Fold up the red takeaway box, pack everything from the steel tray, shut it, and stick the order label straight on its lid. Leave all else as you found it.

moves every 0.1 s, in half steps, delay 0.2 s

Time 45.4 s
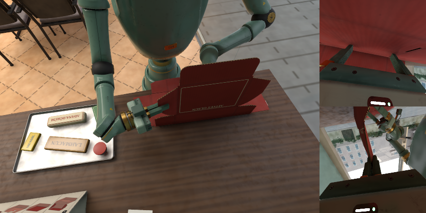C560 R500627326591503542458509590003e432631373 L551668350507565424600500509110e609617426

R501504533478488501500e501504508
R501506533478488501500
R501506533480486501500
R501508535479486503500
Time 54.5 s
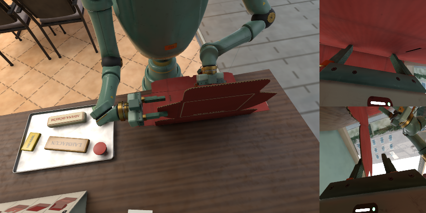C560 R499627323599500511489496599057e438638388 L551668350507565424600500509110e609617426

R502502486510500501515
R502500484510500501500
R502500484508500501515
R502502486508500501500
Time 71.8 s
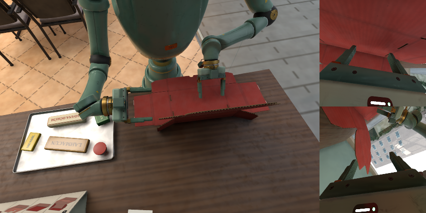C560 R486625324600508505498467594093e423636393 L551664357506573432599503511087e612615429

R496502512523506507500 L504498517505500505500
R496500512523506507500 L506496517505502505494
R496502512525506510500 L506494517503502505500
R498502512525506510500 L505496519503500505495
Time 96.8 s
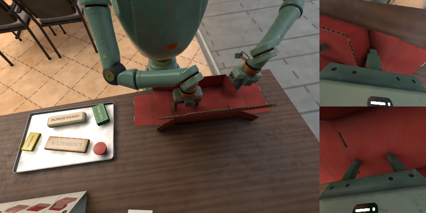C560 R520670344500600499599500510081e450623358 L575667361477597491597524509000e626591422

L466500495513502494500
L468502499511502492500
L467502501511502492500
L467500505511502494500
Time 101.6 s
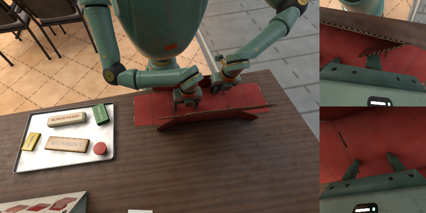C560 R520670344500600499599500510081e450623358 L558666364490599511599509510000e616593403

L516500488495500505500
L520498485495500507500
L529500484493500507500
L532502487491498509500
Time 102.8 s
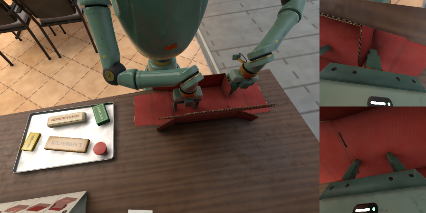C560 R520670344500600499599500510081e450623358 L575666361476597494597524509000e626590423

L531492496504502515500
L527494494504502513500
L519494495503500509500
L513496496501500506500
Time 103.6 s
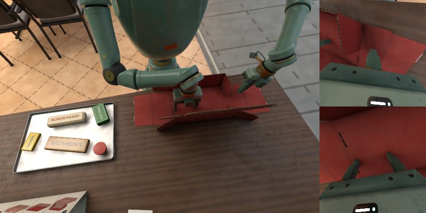C560 R520670344500600499599500510081e450623358 L584664361463593496592537509000e628588427

hold
R497514504 L502500500
R497512508 L504500499502500502500
R496512512 L508500499501498506500
R498512516502498500500 L510500499499498508500
R497512518502496500500 L514500500497498508500
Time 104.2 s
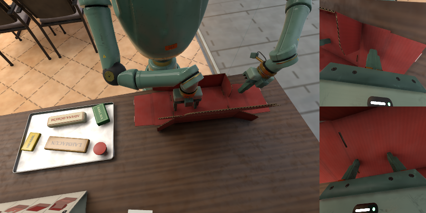C560 R520670344500600499599500510080e450623359 L585664361461592496591539509000e628588427

R497512520 L514500498499498508500
R495512521 L514502498499498508500
R495512521502498500500 L515502496499498508500
R495512521502496500500 L514500498499498510500
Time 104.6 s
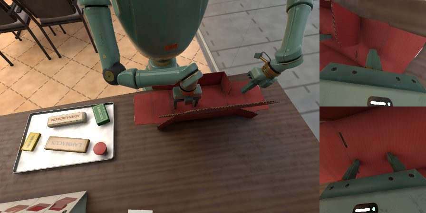C560 R520670347500600499599500512081e449624359 L588664360456589495589545510000e628588429

R494512523 L514500498499498510500
R496512524502496500500 L514502498499498508500
R496512526 L512500498499498508500
R496512526 L512500498499498510500
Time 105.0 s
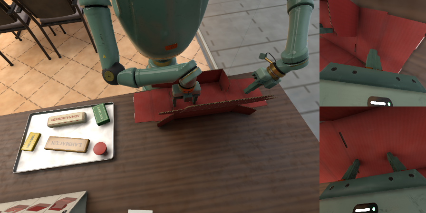C560 R519670351500600499599500514081e448624360 L591664360450586493585551511000e628589430

R496512526502498500500 L514502498499498510500
R498510528502496500500 L514502498499498508500
R498510530 L517500496499498508500
R498510528502496500500 L517500496499498508500
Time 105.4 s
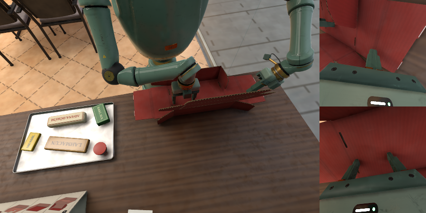C560 R519670355500600499599500515081e448625361 L594665359444582491582557512000e628590430

R496510528 L517500496499496510500
R496510528 L514500498499498508500
R498508524502498500500 L512500500499498506500
R499508520 L508500499499498504500
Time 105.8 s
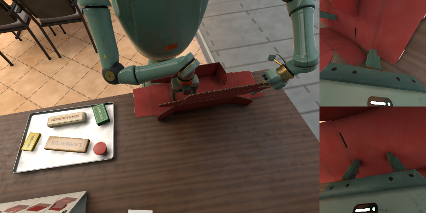C560 R519670360500600499599500517081e447626363 L598665359439578490577562512000e628591430

R498510516500498500500 L506500501501500504500
L502500500
R497510508502498500500
hold
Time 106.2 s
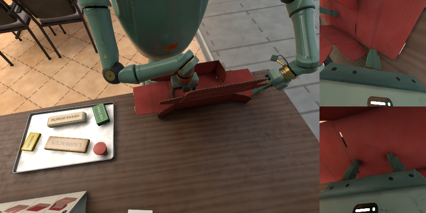C560 R519670362500600499598500518081e447627363 L599665359436577490575564513000e627592430

hold
hold
R497512506
R497514506
R497516506
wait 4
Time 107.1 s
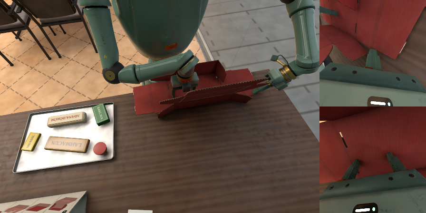C560 R519670362500600499598500518081e447627363 L599665359437577490576564513000e627592430

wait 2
L501498492
L502498484
L502498476500500502500
L500500472499500504500
L496502469499500504500
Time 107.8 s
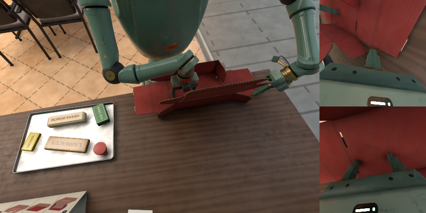C560 R519670362500600499598500518081e447627363 L600664356436576489575565513000e626592427

L493502467
L489502468500500502500
L482502471
L476502474
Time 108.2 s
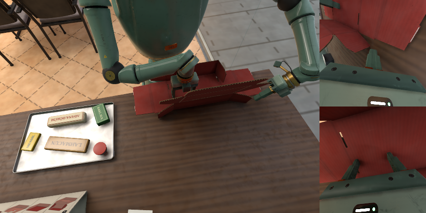C560 R519670362500600499598500518081e447627363 L598665349434574489573567513000e623595420

L469502475
L465504477
L462504480
L460506486e493500491
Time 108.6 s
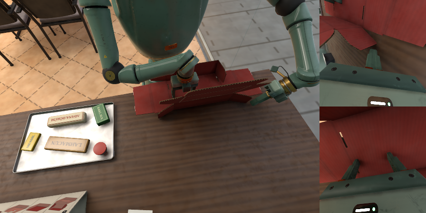C560 R519670362500600499598500518081e447627363 L592665343434574489573567513000e620597415

L461504492
L471502502
L486502512
L502502525500498498500
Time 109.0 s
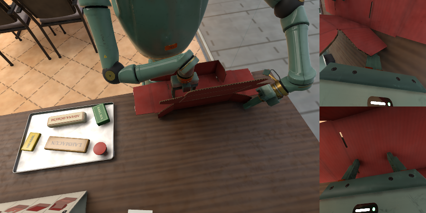C560 R519670362500600499598500518081e447627363 L584666342434575489573567513000e619597414

L511500536501498496500
L512500542
L510500544500502498500
L506500543501502494500
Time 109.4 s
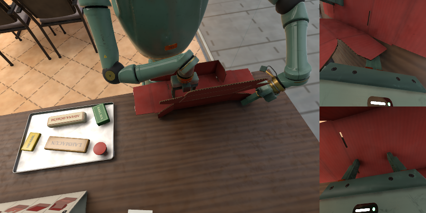C560 R519670362500600499598500518081e447627363 L585667349436576489575565514000e623596421

L500500540501500490500
L496500540502500486500
L492500537503500482500
L487500534503500480500
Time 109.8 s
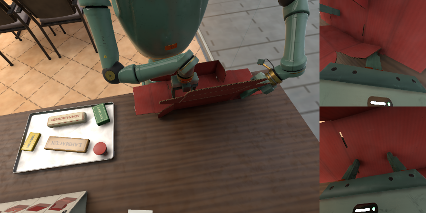C560 R519670362500600499598500518081e447627363 L586667358442580490579559514000e627592428

L481500532505500479500
L476500527506502477500
L472500522504502476500
L469500520503500478500
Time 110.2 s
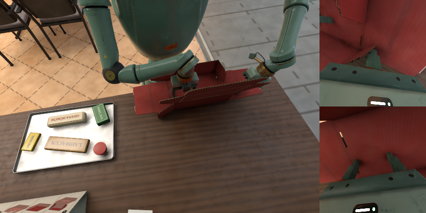C560 R519670362500600499598500518081e447627363 L582667364456589492588545515000e629589431

L467498517503500482500
L468498513503500482500
L467498507503500482500
L466498499500498484500
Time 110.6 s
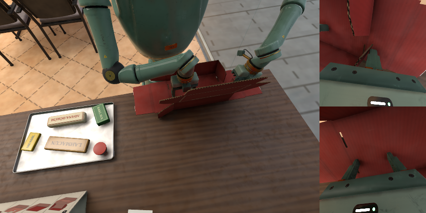C560 R519670362500600499598500518081e447627363 L575667368470595494594531516000e628589428

L464500497496498485500e489506468
L465500493494498485500
L465498489492498487500
L466498487492500489500
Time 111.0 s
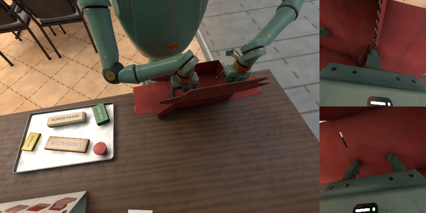C560 R519670362500600499598500518081e447627363 L567667367482598492597519517000e626591421

L468498483494500489500
L473500480496498489500
L479500481495500491500
L484500485497500493500
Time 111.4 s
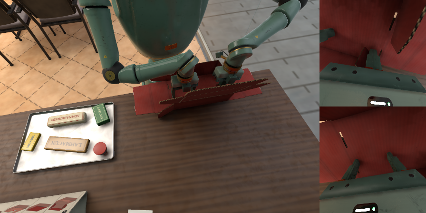C560 R519670362500600499598500518081e447627363 L561666364491599487598512517000e621594414

L490500488
hold
L498498498
hold
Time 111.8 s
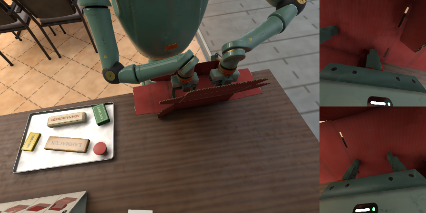C560 R519670362500600499598500518081e447627363 L558666361494599485598509517000e619595411

hold
hold
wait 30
L503500505
L508500511502500502500
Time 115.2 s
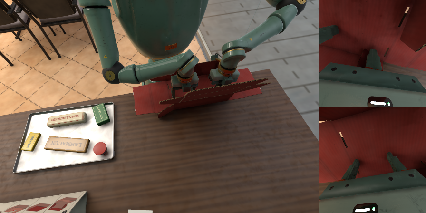C560 R519670362500600499598500518081e447627363 L558666361493599485598509517000e619595411

L516500516503500507500
L522500517503500509500
L528502518504502511500
L530502517508502511500
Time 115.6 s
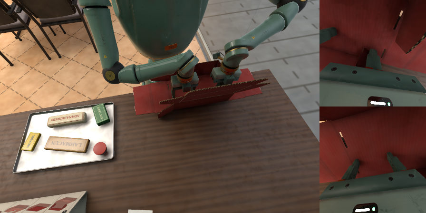C560 R519670362500600499598500518081e447627363 L561666364490599487598512517000e622594415

L534500513508502511500
L539500508506502513500
L540498506506502513500
L538496502504500513500
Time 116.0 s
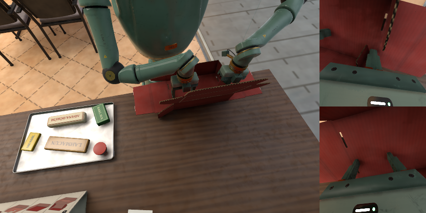C560 R519670362500600499598500518081e447627363 L569666367480598492596521516000e626590422

L536496501500500512500
L536496505496498512500
L533496511492496511500
L530496515488496510500
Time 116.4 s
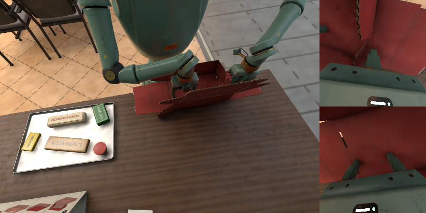C560 R519670362500600499598500518081e447627363 L577666368472596492594529516000e629587429

L529494521486496512500
L529490524486494512500
L524490528486494512500
L520490529486496512500
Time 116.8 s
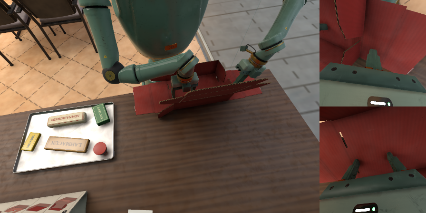C560 R519670362500600499598500518081e447627363 L583664372465592484591538516000e631584438

L518490529486496512500
L514492526488496510500
L511494522493496507500
L508496515495498505500
